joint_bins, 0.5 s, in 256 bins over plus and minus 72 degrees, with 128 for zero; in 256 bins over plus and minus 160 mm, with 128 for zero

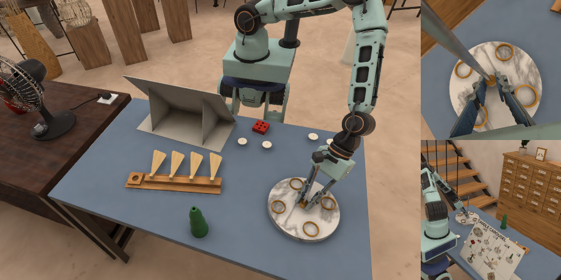R joints -74 66 -38 93 2 25 86, 519 304 46, 47 -28 -84, -52 -86 0, 23. Torso joints 429. Base. Camera 967 216 771, -62 -30 -73, -35 93 -9

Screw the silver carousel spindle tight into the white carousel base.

133 139 124 101 140 165 151 0 128 128 128 128
